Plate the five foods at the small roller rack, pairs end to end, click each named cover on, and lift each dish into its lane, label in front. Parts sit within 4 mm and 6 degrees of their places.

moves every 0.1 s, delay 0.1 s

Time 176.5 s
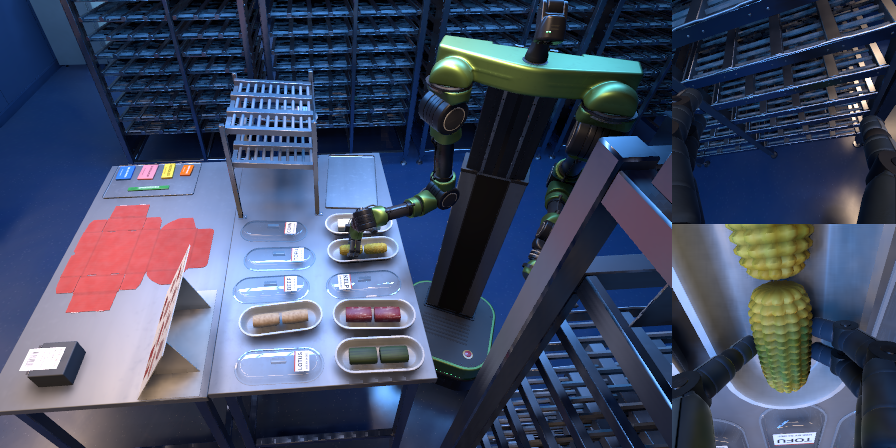C544 R516814538486599496510498401040t500471645i512528647m488528647e603757560 L667772439516551415406534503126t500575645i512426647m488426647e715739562

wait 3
Rt500504499i500497499m500496499
Rt500499500i500499500m500499500
Rt500499500i500502500m500502500
Rt500497500i500503500m500503500
Ri500504500m500504500
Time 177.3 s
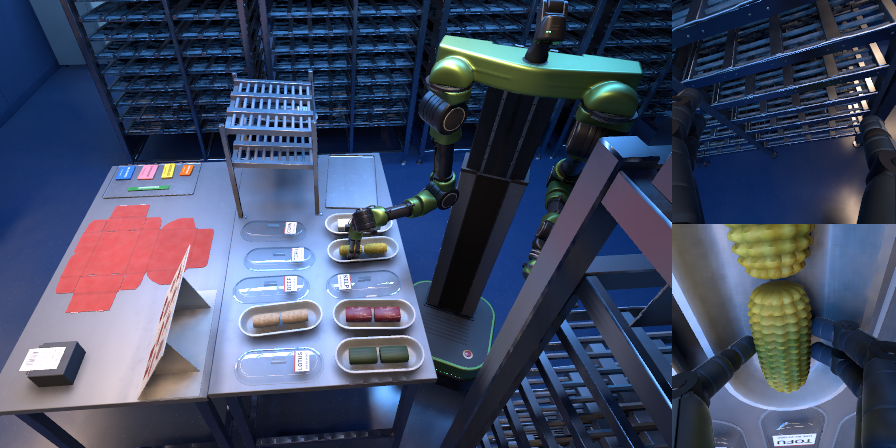C544 R516814538485599496510498401045t500468645i512530647m488530647e603757560 L667772439516551415406534503126t500575645i512426647m488426647e715739562

Rt500498500
hold
hold
R500495500t500499500
R500487500
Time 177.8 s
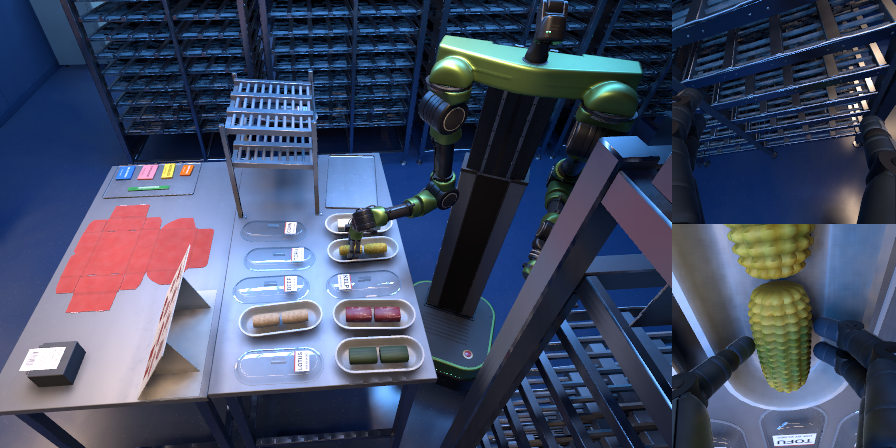C544 R516814538485599496510498401049t500467645i512533647m488532647e603757560 L667772439516551415406534503126t500575645i512426647m488426647e715739562

R497475500t500504501i500495500m500495500
R492462499
R479460498i500495500m500495500
R461469497500501500500t500502500i500499500m500499500
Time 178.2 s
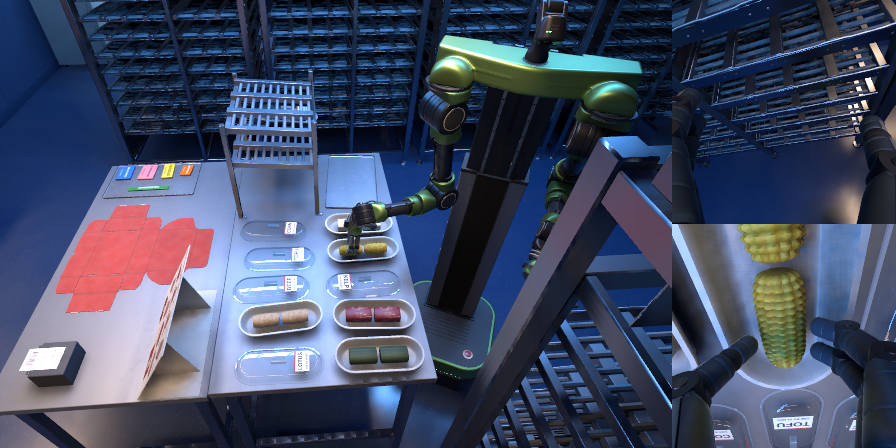C544 R512803538485599496510498401040t500471646i512528647m488528647e601757559 L667772439516551415406534503126t500575645i512426647m488426647e715739562

R446483496500501499500t500505499i500497500m500497500
R437494496500502499500t500503500i500497500
R433499496t500503499
R432500496499502500500t500501500
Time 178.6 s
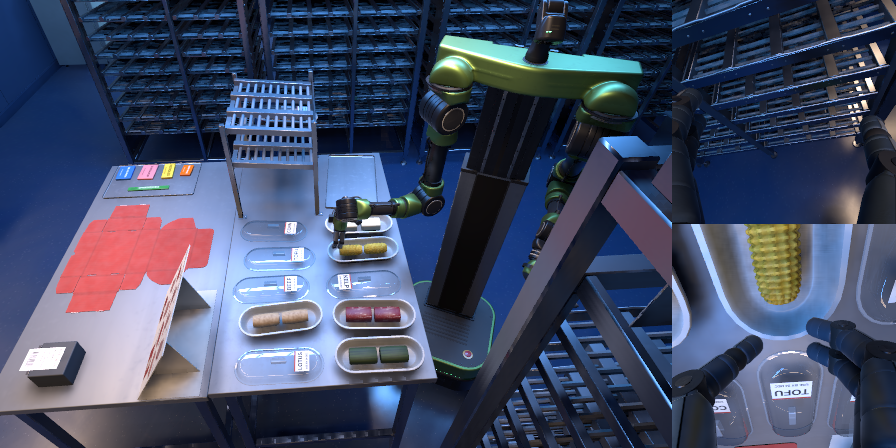C544 R492800537486599496508497400034t500474645i512525647m488526647e583759551 L667772439516551415406535503126t500575645i512426647m488426647e715739562

R433500496
R433500496499502500500
R433501496
R433501495499501500500
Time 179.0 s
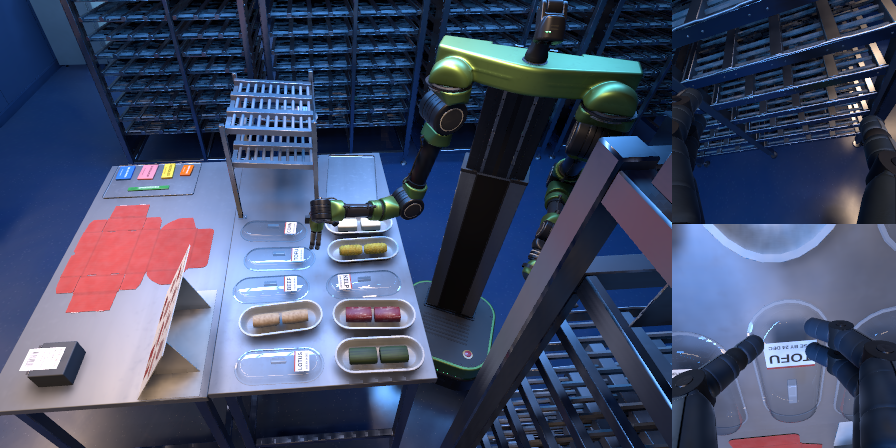C544 R472801535487599496507496400034t500474645i512525647m488525647e563756545 L667772439516551415406534503126t500575645i512426647m488426647e715739562

R435501495499501500500
R438500496
R447499497499501500500
R459499498t500499500
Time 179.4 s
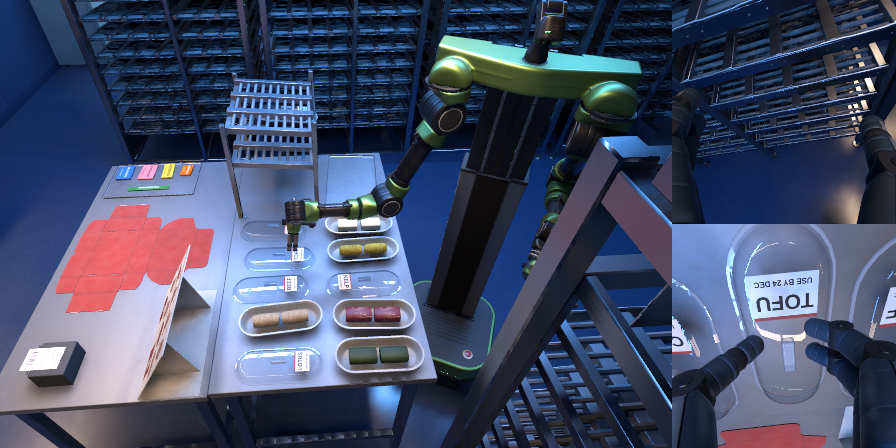C544 R452802534488599495506495400034t500474645i512525647m488525647e543748541 L667772439516551415406535503126t500575645i512426647m488426647e715739562

R473499499
R486499499500501501500
hold
hold
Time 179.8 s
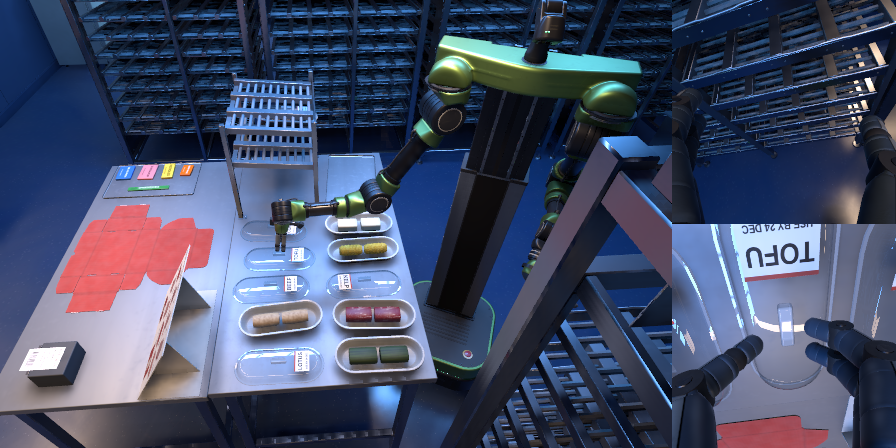C544 R444802534488599495505495400035t500474645i512525647m488525647e536744540 L667772439516551415406535503126t500575645i512426647m488426647e715739562

hold
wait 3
R503498500
hold
hold
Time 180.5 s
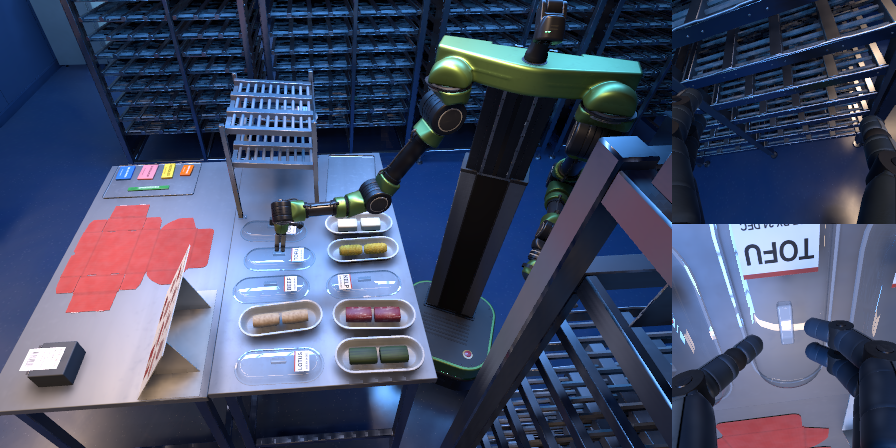C544 R445802533487599495504495400035t500473645i512525647m488525647e536744540 L667772439516551415406535503126t500575645i512426647m488426647e715739562

hold
hold
R497504500
R494510498
R493518498499499500500
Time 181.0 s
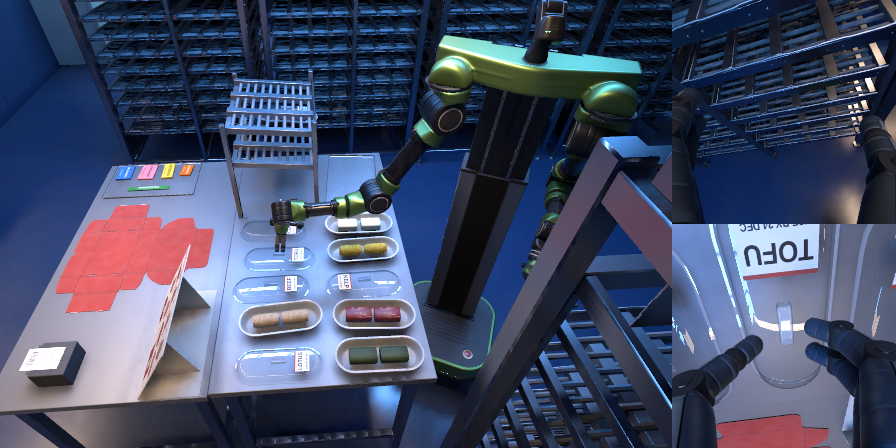C544 R444803533487599495504495400035t500473645i512525647m488525647e535743539 L667772439516551415406535503126t500575645i512426647m488426647e715739562

R495524498
R497524499
R500520500
R501512500
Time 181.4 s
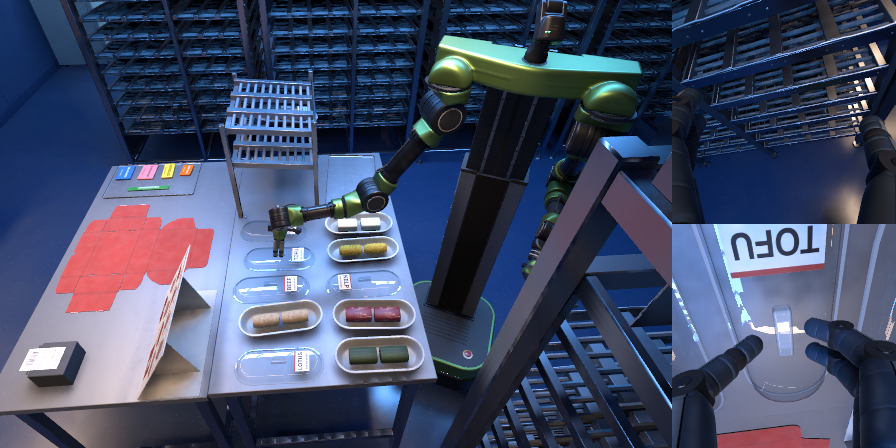C544 R442811533488599494505494400035t500473645i512525647m488525647e533741539 L667772439516551415406535503126t500575645i512426647m488426647e715739562

hold
hold
Rt500504500i500496500m500496500
Rt500512500i500488500m500488500
